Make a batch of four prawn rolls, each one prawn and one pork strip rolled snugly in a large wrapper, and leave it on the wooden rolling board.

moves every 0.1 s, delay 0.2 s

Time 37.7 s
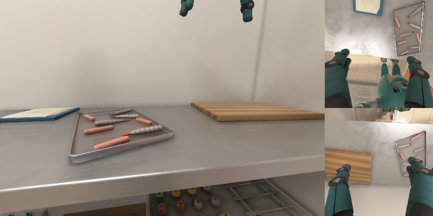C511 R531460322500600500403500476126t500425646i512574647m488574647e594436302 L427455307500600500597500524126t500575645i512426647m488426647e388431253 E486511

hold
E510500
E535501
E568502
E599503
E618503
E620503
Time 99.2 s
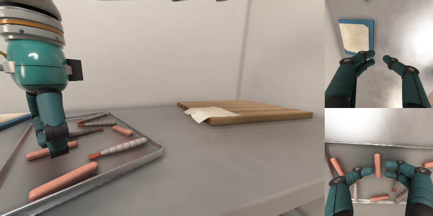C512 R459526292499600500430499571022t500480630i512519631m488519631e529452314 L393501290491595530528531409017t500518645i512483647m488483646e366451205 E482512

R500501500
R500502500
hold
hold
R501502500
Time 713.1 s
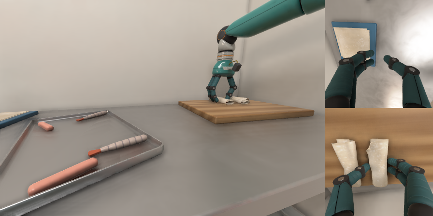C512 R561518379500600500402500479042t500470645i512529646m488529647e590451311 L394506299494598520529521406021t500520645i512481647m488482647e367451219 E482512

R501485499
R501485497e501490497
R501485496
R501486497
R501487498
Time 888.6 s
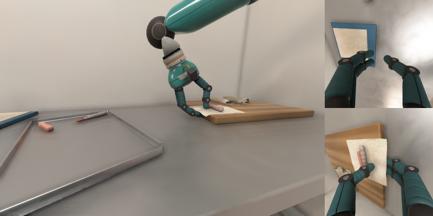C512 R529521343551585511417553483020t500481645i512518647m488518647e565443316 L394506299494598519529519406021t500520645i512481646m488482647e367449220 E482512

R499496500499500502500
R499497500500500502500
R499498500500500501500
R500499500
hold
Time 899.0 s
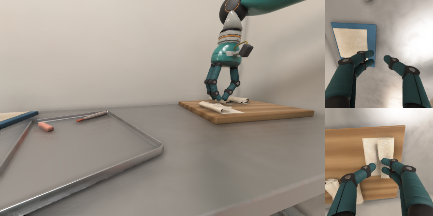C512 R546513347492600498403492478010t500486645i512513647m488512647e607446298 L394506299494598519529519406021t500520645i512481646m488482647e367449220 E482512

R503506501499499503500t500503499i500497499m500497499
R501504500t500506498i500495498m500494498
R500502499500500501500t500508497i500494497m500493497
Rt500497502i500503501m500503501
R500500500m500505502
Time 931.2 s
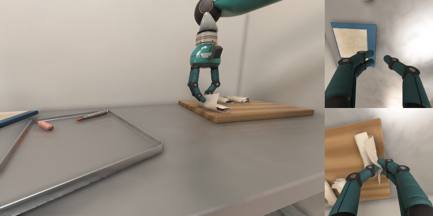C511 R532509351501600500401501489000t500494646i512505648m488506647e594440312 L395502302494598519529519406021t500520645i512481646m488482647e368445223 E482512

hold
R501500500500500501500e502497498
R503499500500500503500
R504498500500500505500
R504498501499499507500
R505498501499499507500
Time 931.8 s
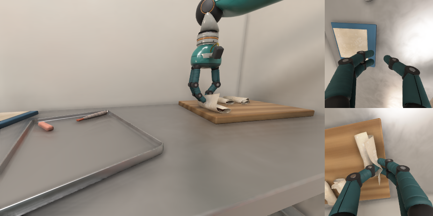C512 R532513347498600500401498489000t500494646i512505648m488506647e596444306 L395506299494598519529519406021t500520645i512481646m488482647e367449220 E482512

R505499501499499507500
R505500501499499506500
R506500501499499506500
R505500501499499506500
R505500501499500506500
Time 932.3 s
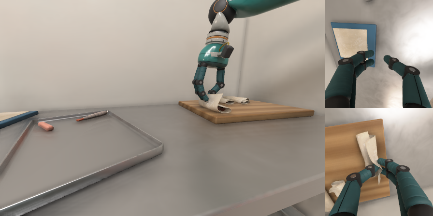C512 R535512348486599498402486488000t500494646i512505648m488506647e602446302 L395506299494598519529519406021t500520645i512481646m488482647e367449220 E482512

R505500501500500505500
R505500501500499505500
R503500501499499504500
R502500500
R501500500500500501500
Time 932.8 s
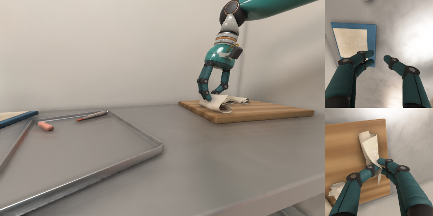C512 R537512348476597497404475487000t500494646i512505648m488506647e606447299 L394506299494598519529519406021t500520645i512481646m488482647e367449220 E482512

hold
hold
hold
hold
hold
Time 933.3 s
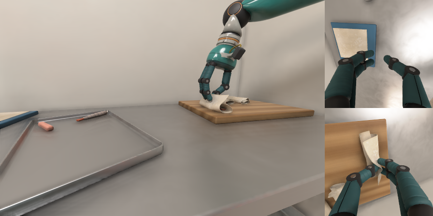C512 R538512348474597497404474487000t500494646i512505648m488506647e607447299 L394506299494598519529519406021t500520645i512481646m488482647e367449220 E482512

R501499500500500501500
R501499500500500502500
R501499500499500503500
R502499500499500504500
R503500501499500505500
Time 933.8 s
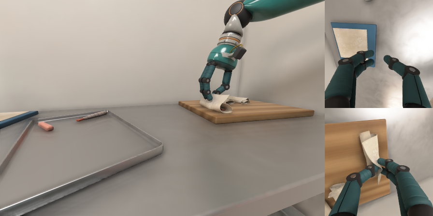C512 R538512348472596496405472487000t500494646i512505648m488506647e607447299 L395506299494598519529519406021t500520645i512481646m488482647e367449220 E482512

R503500501499500505500
R502499501500500503500
R501499500500500502500
hold
hold
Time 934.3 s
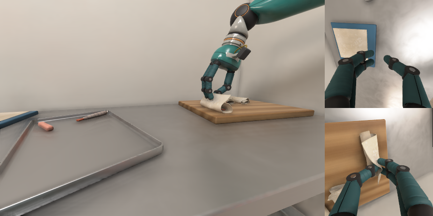C512 R539512348465594495407465487000t500494646i512505648m488506647e610448297 L394506299494598519529519406021t500520645i512481646m488482647e367449220 E482512

hold
R501499500500500501500
R502499500500500502500
R503500501499500503500
R503500501499500504500
R503500501500500503500
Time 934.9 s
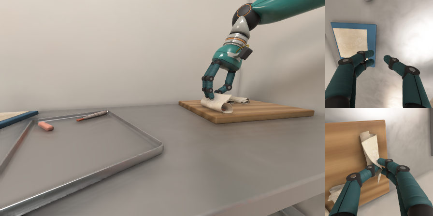C512 R539511348463593495408463487000t500494646i512505648m488506647e610449296 L395506299494598519529519406021t500520645i512481646m488482647e367449220 E482512

R503500501500500502500
R503501501500499502500
R503502500
R503502500499500501500
R502502500499500501500
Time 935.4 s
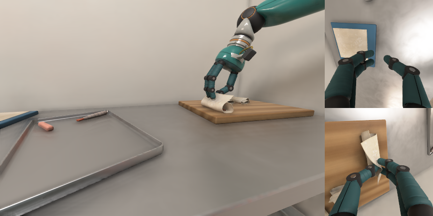C512 R541512349458591494410458486000t500494646i512505648m488506647e612449295 L394506299494598519529519406021t500520645i512481646m488482647e367449220 E482512

R502502501500499501500
R503502501
hold
R501501500
hold
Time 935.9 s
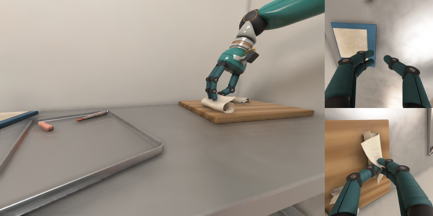C512 R542513349457590493411456486000t500494646i512505648m488506647e613450294 L395506299494598519529519406021t500520645i512481646m488482647e367449220 E482512

R501500500
hold
R500500500
hold
hold
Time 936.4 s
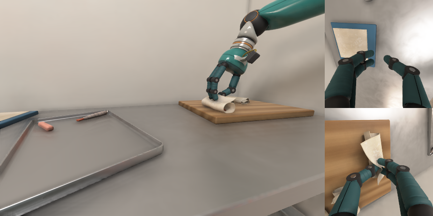C512 R543513349457590493411456486000t500494646i512505648m488506647e613450294 L395506299494598519529519406021t500520645i512481646m488482647e367449220 E482512

hold
R499501500
R499501500500500499500
R498502500500500497500
R497503500501500495500
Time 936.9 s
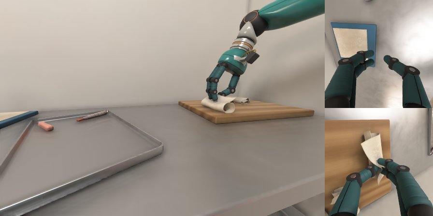C512 R542513349458590493411457486000t500494646i512505648m488506647e612450294 L395506299494598519529519406021t500520645i512481646m488482647e367449220 E482512

R496502499501500494500
R496501499501500494500
R496500499501500494500
R496500499501500494500e493494504
R496500499501500494500
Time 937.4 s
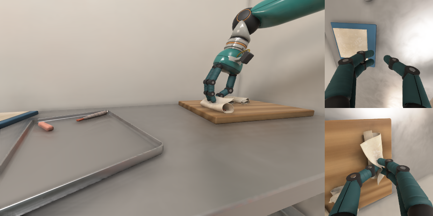C512 R541514349467594495407467485000t500494646i512505648m488506647e610449297 L395506299494598519529519406021t500520645i512481646m488482647e367449220 E482512

R495500499501500494500
R495500499501500494500
R496501499501500494500
R496501499501500494500
R496500499501500494500
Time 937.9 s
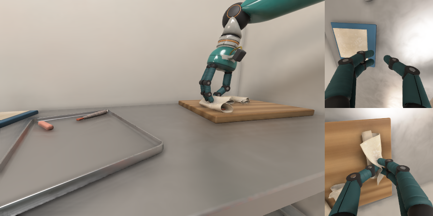C511 R539510352479598496404478484000t500494646i512505648m488506647e606443304 L395502303494598519529519406021t500520645i512481646m488482647e368445223 E482512

R497500499501500495500
R498501499500500497500
hold
hold
hold
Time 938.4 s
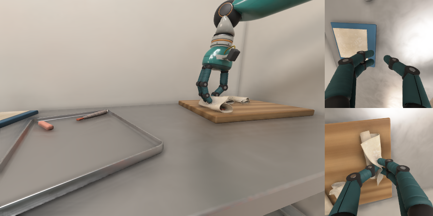C511 R537510352486599497402485484000t500494646i512505648m488506647e603442306 L395502303494598519529519406021t500520645i512481646m488482647e368445223 E482512

R500499500501501499500
R500497501501502498500
R502496501500502497500
R504497501500502498500
R506499501500501501500
R508500502500500503500
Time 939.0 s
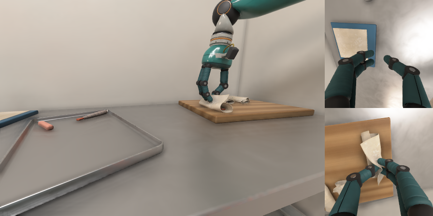C511 R538509352489599498402489487000t500494646i512505648m488506647e602441307 L395502303494598519529519406021t500520645i512481646m488482647e368445223 E482512

R509500502499500506500
R508501501499500508500
R505502501499500508500
R502501501499500507500
R502500501499500504500
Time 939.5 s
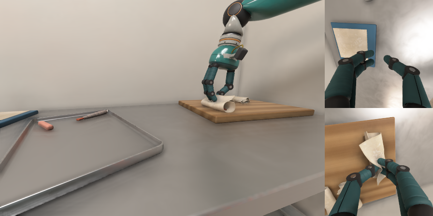C511 R542509353478597497403478488000t500494646i512505648m488506647e608443303 L395502302494598519529519406021t500520645i512481646m488482647e368445223 E482512

R501500500
hold
hold
hold
R499501500500500501500
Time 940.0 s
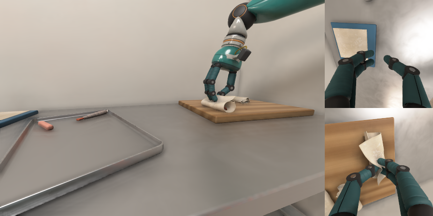C511 R542509353474597496404474488000t500494646i512505648m488506647e609443302 L395502302494598519529519406021t500520645i512481646m488482647e368445223 E482512

R498501499
R498501499500499501500
R497501500500498501500
R496502500
R496501499500499500500
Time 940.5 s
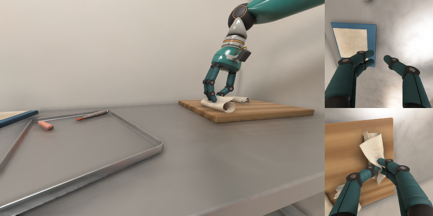C511 R541510353473596496405472486000t500494646i512505648m488506647e609444302 L395502302494598519529519406021t500520645i512481646m488482647e368445223 E482512

R496500499500499500500
R496500499500499500500
R496500500500499500500
R496500500
R496500499500499500500
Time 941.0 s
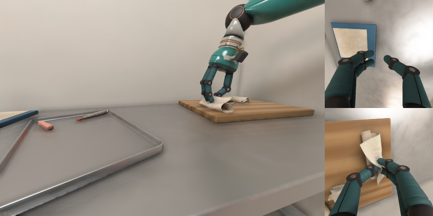C511 R539510352473596495405472485000t500494646i512505648m488506647e607444303 L395502303494598519529519406021t500520645i512481646m488482647e368445223 E482512

R495500498
R496501499500499500500
R498501499
R499500499
hold
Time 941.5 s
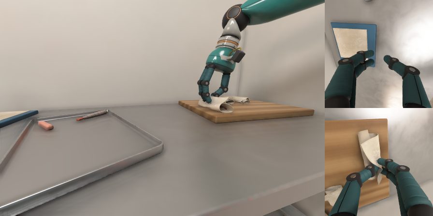C511 R537510352473596495405473483000t500494646i512505648m488506647e607444304 L395502303494598519529519406021t500520645i512481646m488482647e368445223 E482512

hold
hold
R500500500500500501500
R501500501500500502500
R501501501499500503500
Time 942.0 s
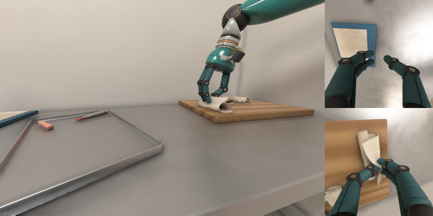C511 R537510352472596495406472483000t500494646i512505648m488506647e607444304 L395502303494598519529519406021t500520645i512481646m488482647e368445223 E482512

R501502501499500504500
R500502501
R499502500500500501500
R498502500
R498502500t500505498i500493497
